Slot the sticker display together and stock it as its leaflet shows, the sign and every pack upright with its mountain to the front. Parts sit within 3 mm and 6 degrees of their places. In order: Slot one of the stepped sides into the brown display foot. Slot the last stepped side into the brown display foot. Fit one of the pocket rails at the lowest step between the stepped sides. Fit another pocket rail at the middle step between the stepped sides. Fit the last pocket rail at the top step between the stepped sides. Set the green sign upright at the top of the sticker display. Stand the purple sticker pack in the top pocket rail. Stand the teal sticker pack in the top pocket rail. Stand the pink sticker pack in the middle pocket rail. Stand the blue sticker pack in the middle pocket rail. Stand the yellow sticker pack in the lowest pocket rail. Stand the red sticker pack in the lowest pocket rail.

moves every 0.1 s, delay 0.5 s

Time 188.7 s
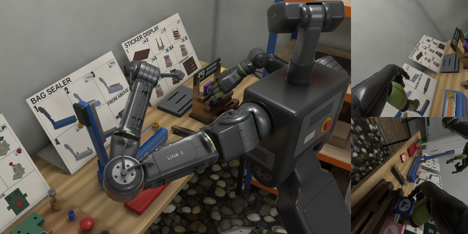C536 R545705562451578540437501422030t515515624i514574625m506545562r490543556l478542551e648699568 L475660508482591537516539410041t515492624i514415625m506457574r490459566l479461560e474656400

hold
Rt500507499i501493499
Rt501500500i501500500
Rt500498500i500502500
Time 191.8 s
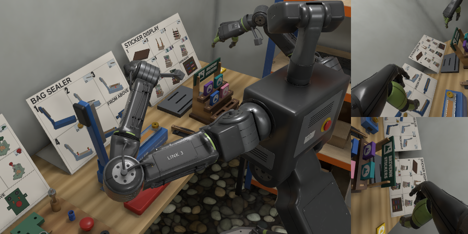C536 R555676617487585551401490490041t515508624i515585625m506544574r490540566l479539559e640683581 L475660508482591537516539410041t515492624i514415625m506457574r490459566l479461560e474656400

R499536531499518497500
R497541526500518497500
R494546520501517497500
R493549513502515496500
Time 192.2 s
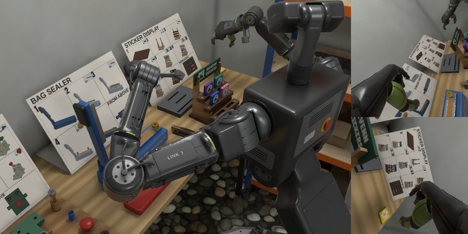C536 R557685638503587549402492519041t515508624i515585625m506544574r490540566l479539559e635683581 L475660508482591537516539410041t515492624i514415625m506457574r490459566l479461560e474656400

R494545508502511497500
R498534504
R501521502501501499500
R502509500
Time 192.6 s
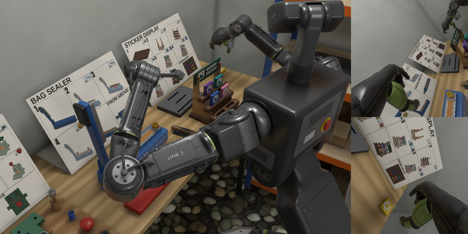C536 R558701653519588543411497545041t515508624i515585625m506544574r490540566l479539559e627686581 L475660508482591537516539410041t515492624i514415625m506457574r490459566l479461560e474656400

R500501499
hold
hold
R502510501500500501500t500498500i500502500
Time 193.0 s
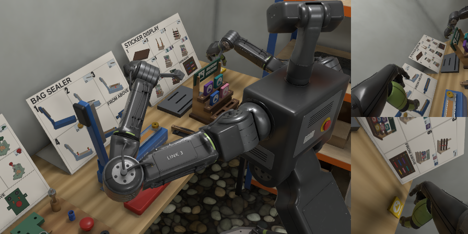C536 R556719657529587540419500559041t515508624i515585625m506544574r490540566l479539559e620690578 L475660508482591537516539410041t515492624i514415625m506457574r490459566l479461560e474656400

R503521503
R504523503
R503518502
R502510501
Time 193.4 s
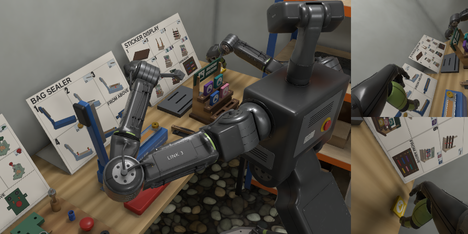C536 R556722657530586541419500559041t515508624i515585625m506544574r490540566l479539559e619691578 L475660508482591537516539410041t515492624i514415625m506457574r490459566l479461560e474656400

hold
hold
Rt502499500
Rt502506500i501494500
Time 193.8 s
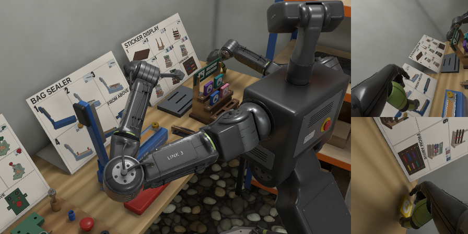C536 R557730659529587540419500559043t515507624i514587625m506544574r490540566l479539559e619693576 L475660508482591537516539410041t515492624i514415625m506457574r490459566l479461560e474656400

Rt501512500i500488500
hold
Rt501507500i501493500
Rt503521497i503479496m500500497r500500498l500501498
R502501500t504536490i505465489r500500497l501500497
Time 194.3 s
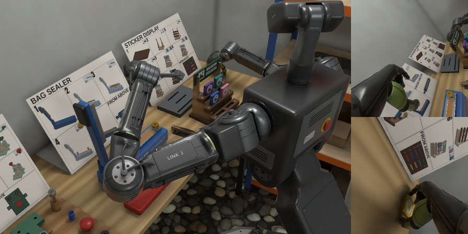C536 R557732659529587540419500559044t514506624i514587625m506544574r490540566l479539559e619694576 L475660508482591537516539410041t515492624i514415625m506457574r490459566l479461560e474656400

R502500500t504538488i505463487m500500497r500500497l501500497
R502494499t505536489i505465488m500500497r500500497l501501498
R502487500t504530492i505469491m500500497r500500497l500500498
R502482500t502524495i503475494m500500497l500500498
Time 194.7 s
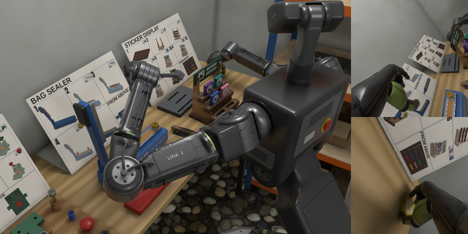C536 R557732659529587541419500559030t514515624i515577625m506543574r490540566l479539559e619694576 L475660508482591537516539410041t515492624i514415625m506457574r490459566l479461560e474656400

R502483499t502518497i501481496m500500497r500501497l500500498
R501489498t502514498i500485498m500500497l500501498
Rt501510498i500489498m500500497r500501497l500501498
Rt501509499i500491499m500500497l500501498
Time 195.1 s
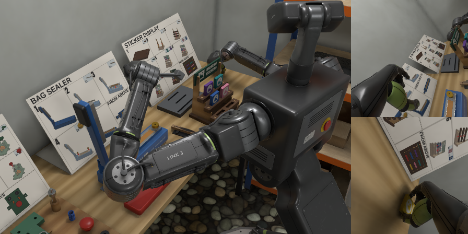C536 R557730659529587540419500559027t514518624i516576625m506544570r490540562l479540556e619694576 L475660508482591537516539410041t515492624i514415625m506457574r490459566l479461560e474656400

Rm500501498r500501498
Rt501513498i502487498l500501499
Rt501516497i502485497r500501499
R501497499i502484497r500501499
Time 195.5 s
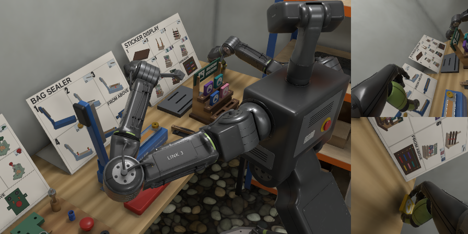C536 R558725659529587541419499559028t515516625i515576626m506544566r490541559l479540553e620692577 L475660508482591537516539410041t515492624i514415625m506457574r490459566l479461560e474656400

R503489496499502503500t501517497i502483497
R506479493498505507500
R508471490496507510500t501518497
R508467489495508511500
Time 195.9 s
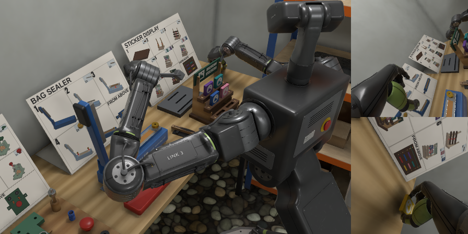C536 R558725659529587540419500559029t515516624i515576625m506545563r490542556l478542551e620692577 L475660508482591537516539410041t515492624i514415625m506457574r490459566l479461560e474656400

R506467489495508511500
R504470490496508510500
R503476493496507508500
R503483495497505506500
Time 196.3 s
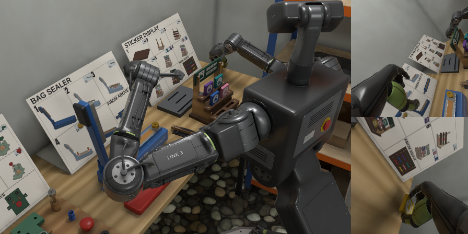C536 R559720657525589537422495563029t515516624i516576625m506545563r490543556l478542551e622692577 L475660508482591537516539410041t515492624i514415625m506457574r490459566l479461560e474656400

R502491497
hold
hold
B499500500
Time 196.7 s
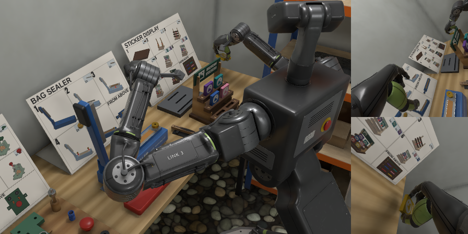C536 R560706652514595529432488572029t515516624i516576625m506545563r490543556l478542551e626691578 L475660508482591537516539410041t515492624i514415625m506457574r490459566l479461560e474656400

B492503500
B480507500
B466511499
B455515499
B447518499
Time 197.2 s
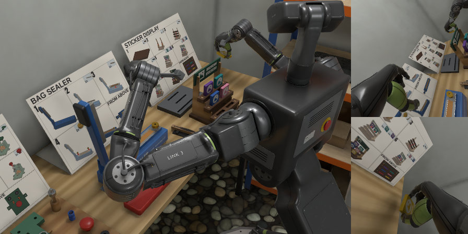C536 R561704651511596527435487574029t515516624i516576625m506545563r490543556l478542551e626691578 L475660508482591537516539410041t515492624i514415625m506457574r490459566l479461560e474656400

B445518499
B447517499
B454515499
B464512499
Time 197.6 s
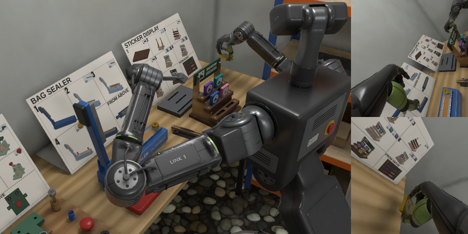C536 R564704644511596526434487574029t515516624i516576625m506545563r490543556l478542551e630691570 L478661502483592536516539409041t515492624i514415625m506457574r490459566l479461560e478655391

B477508500
B490504500
hold
hold
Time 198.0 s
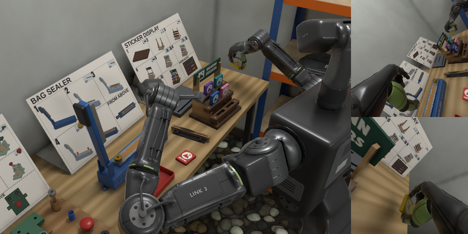C536 R575703620511596527435487575029t515516624i516576625m506545563r490543556l478542551e640691548 L489660478482591537516540410041t515492624i514415625m506457574r490459566l479461560e487655370

hold
hold
hold
hold
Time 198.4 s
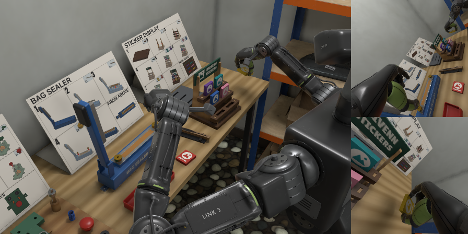C536 R580703609511596527435487575029t515516624i516576625m506545563r490543556l478542551e644691537 L493660467482591537516540410041t515492624i514415625m506457574r490459566l479461560e491656359

hold
hold
hold
R501490496499503504500
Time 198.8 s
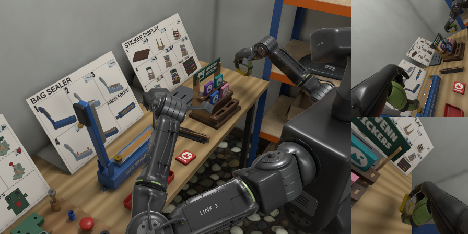C536 R579704611512596526435487575029t515516624i516576625m506545563r490543556l478542551e644691537 L492660469483591537516539409041t515492624i514415625m506457574r490459566l479461560e491656360

R501481492497507507500
R501476490495510510500
R499473488495512512500
R498473486495513512500
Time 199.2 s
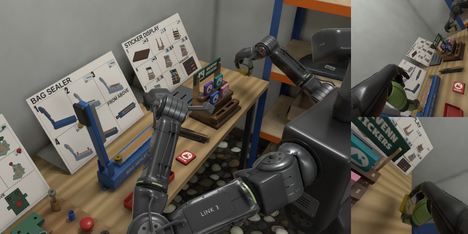C536 R579704610511596527435487575029t515516624i516576625m506545563r490543556l478542551e644691537 L493660468483591537516539409041t515492624i514415625m506457574r490459566l479461560e491656359

R498475485495514511500
R499478484496514511500
R498481483496514511500
R498485482497514511500
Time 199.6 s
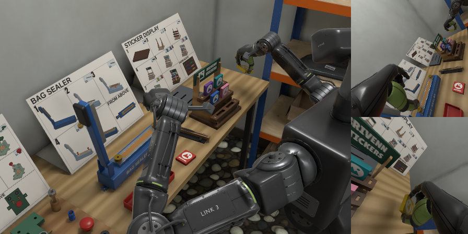C536 R579697608504597522443484581029t515516624i516576625m506545563r490543556l478542551e644690537 L493660468483591537516539409041t515492624i514415625m506457574r490459566l479461560e491656359

R497487480498514511500
R496490479498514512500
R495491478498514512500
R496495477498514511500
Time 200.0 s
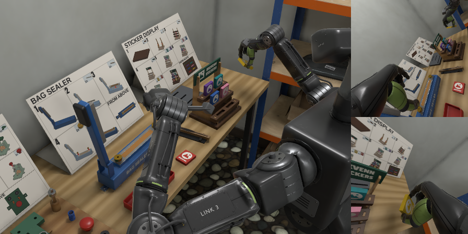C536 R578687601490598516464482592029t515516624i516576625m506545563r490543556l478542551e640691537 L493660468483591537516539409041t515492624i514415625m506457574r490459566l479461560e491656359

R495497477499514511500
R495500478500514512500t502517497
R495503479501513512500
R496506480501513513500
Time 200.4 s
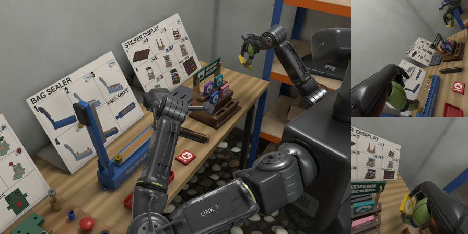C536 R575681593476596516488481597029t515516624i516576625m506545563r490543556l478542551e636694534 L493660468483591537516539409041t515492624i514415625m506457574r490459566l479461560e491656359

R496508482501513513500
R495512483502512513500
R494515485502511514500
R494518487502511514500
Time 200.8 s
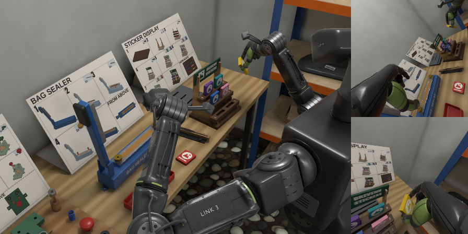C536 R573680583463591521513482598029t515516624i516576625m506545563r490543556l478542551e632700529 L493660468483591537516539409041t515492624i514415625m506457574r490459566l479461560e491656360

R494521489503511514500e505521472
R495526491504511515500e509521470
R496528494504510515500e515518474
R496530497504509515500e520513480
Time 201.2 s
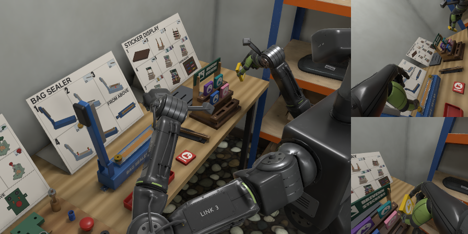C536 R570684576451581531535485593029t515516624i516576625m506545563r490543556l478542551e629709520 L493660468483591537516539409041t515492624i514415625m506457574r490459566l479461560e491656360

R496531500503507514500e518511480
R498529502502505510500e512510482
R499525502501502505500
R500513501
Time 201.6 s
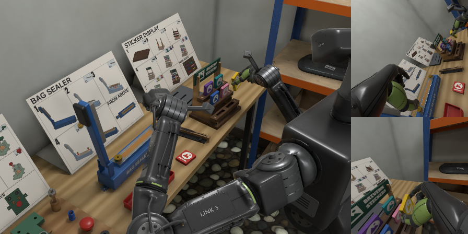C536 R566693571441568544552491585029t515516624i516576625m506545563r490543556l478542551e631718508 L492660468483591537516539409041t515492624i514415625m506457574r490459566l479461560e491656360

R502503500
hold
hold
R501499500
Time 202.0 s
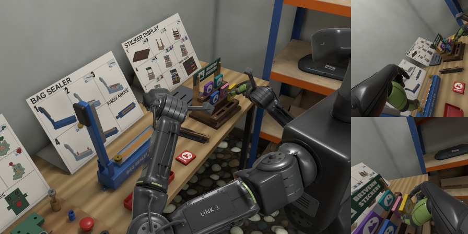C536 R564706571435553554562498578029t515516624i516576625m506545563r490543556l478542551e638724499 L493660468483591537516539409041t515492624i514415625m506457574r490459566l479461560e491656360

hold
R501500500500501500500
R501505499500501501500
R501509499499502502500
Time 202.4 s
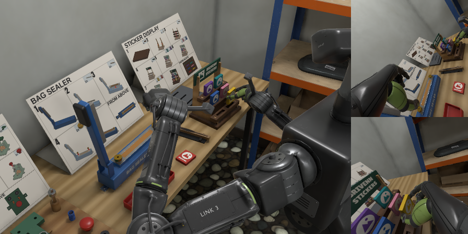C536 R564709571434552554562499578029t515516624i516576625m506545563r490543556l478542551e639724497 L493660468483591537516539409041t515492624i514415625m506457574r490459566l479461560e491656360

R501507499
hold
hold
hold
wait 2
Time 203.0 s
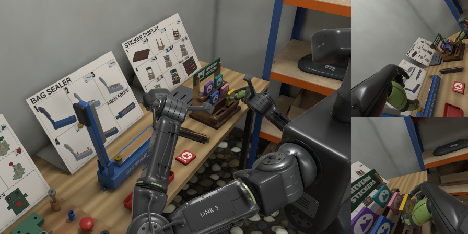C536 R564712571434552555564500577029t515516624i516576625m506545563r490543556l478542551e639725496 L493660468483591537516539409041t515492624i514415625m506457574r490459566l479461560e491656360

hold
R502499501
hold
hold
R502499500
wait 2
R501501500
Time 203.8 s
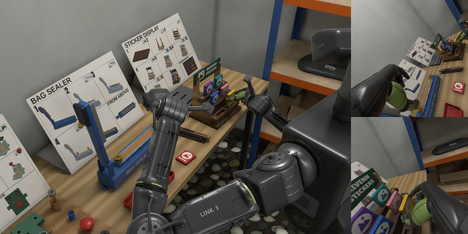C536 R564712571434552555564500577029t515516624i516576625m506545563r490543556l478542551e639725495 L492660468483591537516539409041t515492624i514415625m506457574r490459566l479461560e491656360

R501504499
R501505499500499500500
R501504499
hold
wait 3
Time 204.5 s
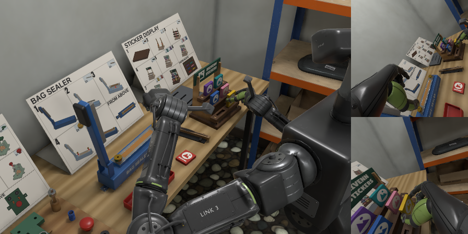C536 R564713571434552555564500577029t515516624i516576625m506545563r490543556l478542551e639725495 L492660468483591537516539409041t515492624i514415625m506457574r490459566l479461560e491656360

hold
R501504500
R501507500
R501505500
R501501500500500500500
hold
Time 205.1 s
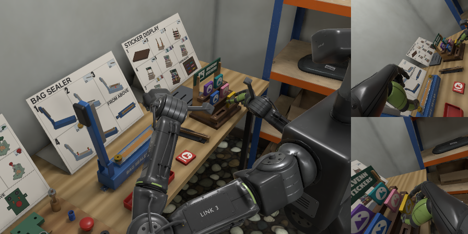C536 R564714571434552554564500577029t515516624i516576625m506545563r490543556l478542551e640725495 L492660468483591537516539409041t515492624i514415625m506457574r490459566l479461560e491656360

hold
Rt501513498i500487498
Rt500504500i500495500
Rt500499500i500501500
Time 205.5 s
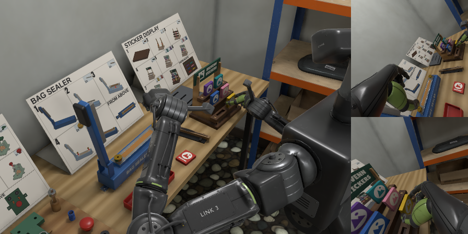C536 R564716571434552554564500577029t515516624i516576625m506545563r490543556l478542551e641726494 L493660468483591537516539409041t515492624i514415625m506457574r490459566l479461560e491656360

Rt500497500i501503500
Rt500495500i500505500
Rt500492500i500508500m500499505r500500503l501498502
Rt499495500i499506500m500500506r500499504l501497503
Ri499503500m500500506r500498507l500499504
R502497499m500500506r500499504l500499504
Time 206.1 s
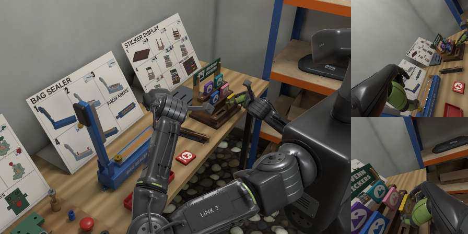C536 R564716571434552554564500577030t516515624i516577626m506545563r490543556l478542551e641726494 L493660468483591537516539409041t515492624i514415625m506457574r490459566l479461560e491656360

R507487494t500501500r500501503e503499502
R513477490m500500503r500500502l500500502e505499503
R514472487499496497500l500500502e507498506
R510474485499492494500r500500502e507497509
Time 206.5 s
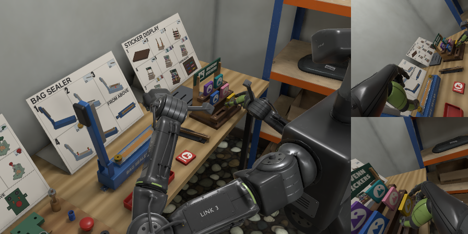C536 R564717571434552554564500577041t515508624i516585626m506544567r490542558l479540553e641726494 L492660468483591537516539409041t515492624i514415625m506457574r490459566l479461560e491656360

R500481483499488493500r500500502l500500502e506496511
R491490482499485492500r500499501e504496511
R484495480500483491500r500499501e501496511
R480497478500483492500e498496510
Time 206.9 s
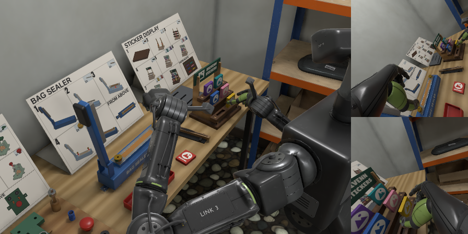C536 R566712569434552554564500577041t515509624i515585626m506544573r490542563l479539557e642726494 L492660468483591537516539409041t515492624i514415625m506457574r490459566l479461560e491656360

R477498476499483493500e495496509
R476501474499483493500e493496508
R475502473500483493500e492496507
R475502474500482493500
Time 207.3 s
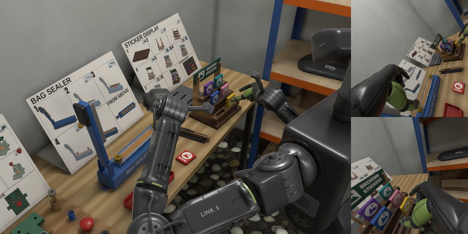C536 R567704561432560542549495587041t515509624i515585626m506544574r490541566l478539559e644724499 L493660468483591537516539409041t515492624i514415625m506457574r490459566l479461560e491656360

R476502474500482493500
R476502473500482493500
R475502473500482494500
R475502474500482494500
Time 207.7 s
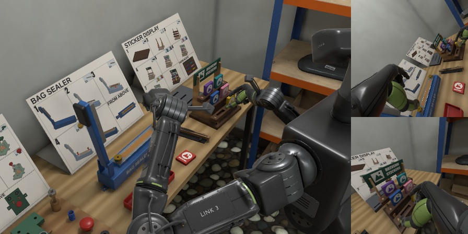C536 R556704550431568524525491596041t515509624i515585626m506544574r490540566l478539560e642722503 L493660468483591537516539409041t515492624i514415625m506457574r490459566l479461560e491656360

R477504475501483493500e486493509
R477504476501483493500e486492510
R478504478501483494500
R479504478501482493500
